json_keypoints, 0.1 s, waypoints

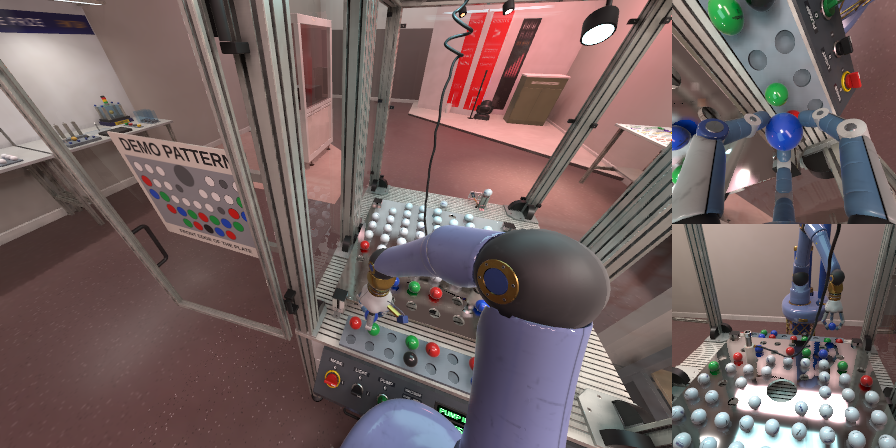R 399 202 119, 2 3 -100, -51 86 2, 38, tips 0 -27 145, 24 13 145, -23 13 146. Base. Head 20 39. Camera 20 180 779, 73 27 -63, 34 -94 0
{"arm": {"points": [396.3, 198.1, 239.1, 413.8, 177.0, 118.7, 384.5, 226.7, 119.6], "thumb": [0.0, -26.7, 145.4], "index": [23.8, 13.1, 145.2], "middle": [-23.1, 13.4, 145.5]}, "base": [0.0, 0.0, 0.000], "head": [0.351, 0.680]}

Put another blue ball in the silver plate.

{"arm": {"points": [484.2, 225.4, 245.1, 502.0, 217.5, 124.8, 479.0, 254.0, 126.7], "thumb": [0.0, -20.7, 143.3], "index": [15.7, 9.0, 142.1], "middle": [-13.6, 8.3, 141.6]}, "base": [-0.1, 0.3, 0.000], "head": [0.332, 0.692]}
